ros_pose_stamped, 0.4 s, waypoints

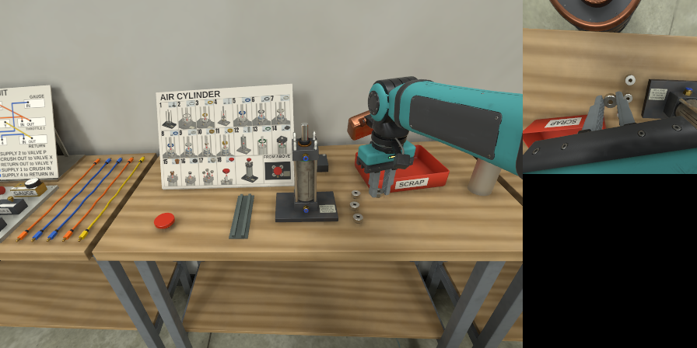R 501 -22 86, 0 0 -100, -2 100 0, 22. Base. Camera -18 317 539, 83 -10 -56, -17 -98 -9
pose: {position: {x: 0.5015, y: -0.0221, z: 0.0861}, orientation: {x: -0.010, y: 1.000, z: 0.002, w: 0.000}}
gripper: {position: 0.0221}
base: {forward: 0.0000, left: 0.0000, turn_left: 0.000}

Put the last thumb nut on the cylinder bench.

pose: {position: {x: 0.4965, y: -0.0342, z: 0.0375}, orientation: {x: 0.123, y: 0.992, z: 0.001, w: 0.000}}
gripper: {position: 0.0000}
